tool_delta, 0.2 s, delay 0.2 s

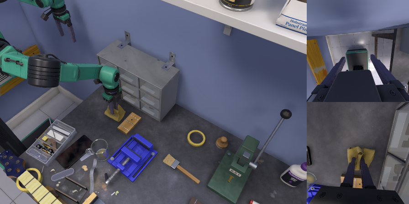R -182 928 679, -4 100 -6, 61 7 79, 15. L -442 770 1041, 0 100 0, 81 0 -58, 80. Camera 1704, 1 79 62, 100 -1 0

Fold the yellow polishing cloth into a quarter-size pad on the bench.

R494502474500500498506 L500500500500500500500
